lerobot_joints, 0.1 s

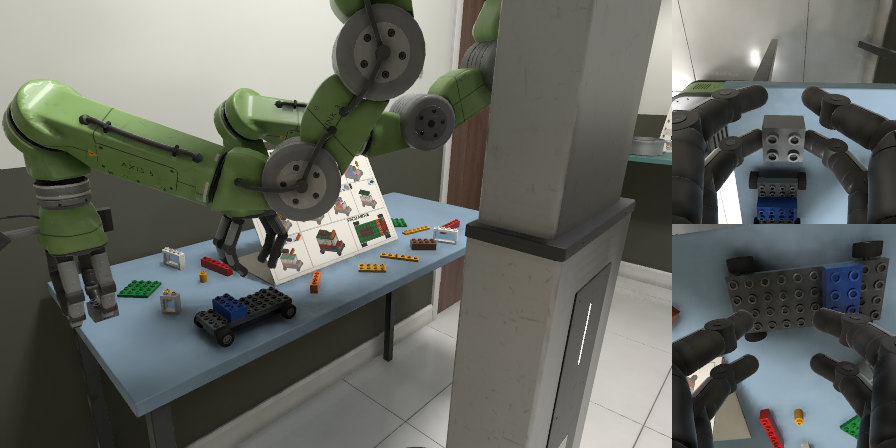R joints -60 2 44 53 42 -122 17, 311 202 108, 0 0 -100, 10 100 0, 39, tips 18 -28 146, 18 27 146, -18 28 146, -18 -28 146. L joints 50 -12 32 91 124 142 -106, 310 470 119, 0 0 -100, 100 -1 0, 22, tips 18 19 146, 18 -19 146, -18 -21 147, -18 20 147. Torso joints 774. Base. Camera -306 587 413, 69 -66 -31, -69 -72 0
{"right_j1.pos": -59.9, "right_j2.pos": 1.8, "right_j3.pos": 43.7, "right_j4.pos": 53.1, "right_j5.pos": 42.0, "right_j6.pos": -121.8, "right_j7.pos": 17.4, "right_grip.pos": 31, "right_thumb_x.pos": 18.5, "right_thumb_y.pos": -27.9, "right_thumb_z.pos": 146.2, "right_index_x.pos": 18.4, "right_index_y.pos": 27.5, "right_index_z.pos": 146.1, "right_middle_x.pos": -18.4, "right_middle_y.pos": 27.5, "right_middle_z.pos": 146.0, "right_ring_x.pos": -18.4, "right_ring_y.pos": -27.9, "right_ring_z.pos": 146.3, "left_j1.pos": 49.8, "left_j2.pos": -12.3, "left_j3.pos": 32.2, "left_j4.pos": 90.5, "left_j5.pos": 124.3, "left_j6.pos": 142.3, "left_j7.pos": -105.9, "left_grip.pos": 18, "left_thumb_x.pos": 18.4, "left_thumb_y.pos": 19.3, "left_thumb_z.pos": 146.3, "left_index_x.pos": 18.4, "left_index_y.pos": -19.1, "left_index_z.pos": 146.3, "left_middle_x.pos": -18.4, "left_middle_y.pos": -20.5, "left_middle_z.pos": 146.7, "left_ring_x.pos": -18.4, "left_ring_y.pos": 20.5, "left_ring_z.pos": 146.7, "t1.pos": 773.6, "forward.pos": 0.0, "left.pos": 0.0, "turn_left.pos": 0.0}

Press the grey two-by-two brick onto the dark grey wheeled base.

{"right_j1.pos": -56.3, "right_j2.pos": -8.2, "right_j3.pos": 49.2, "right_j4.pos": 59.4, "right_j5.pos": 43.2, "right_j6.pos": -124.7, "right_j7.pos": 19.9, "right_grip.pos": 28, "right_thumb_x.pos": 18.5, "right_thumb_y.pos": -24.9, "right_thumb_z.pos": 145.2, "right_index_x.pos": 18.4, "right_index_y.pos": 22.5, "right_index_z.pos": 145.1, "right_middle_x.pos": -18.4, "right_middle_y.pos": 22.5, "right_middle_z.pos": 145.0, "right_ring_x.pos": -18.4, "right_ring_y.pos": -22.9, "right_ring_z.pos": 145.3, "left_j1.pos": 49.9, "left_j2.pos": -12.2, "left_j3.pos": 32.1, "left_j4.pos": 90.5, "left_j5.pos": 124.4, "left_j6.pos": 142.2, "left_j7.pos": -105.9, "left_grip.pos": 18, "left_thumb_x.pos": 18.4, "left_thumb_y.pos": 19.4, "left_thumb_z.pos": 146.3, "left_index_x.pos": 18.4, "left_index_y.pos": -19.4, "left_index_z.pos": 146.3, "left_middle_x.pos": -18.4, "left_middle_y.pos": 15.5, "left_middle_z.pos": 127.7, "left_ring_x.pos": -18.4, "left_ring_y.pos": -15.4, "left_ring_z.pos": 127.8, "t1.pos": 773.7, "forward.pos": -0.1, "left.pos": 0.2, "turn_left.pos": 0.0}
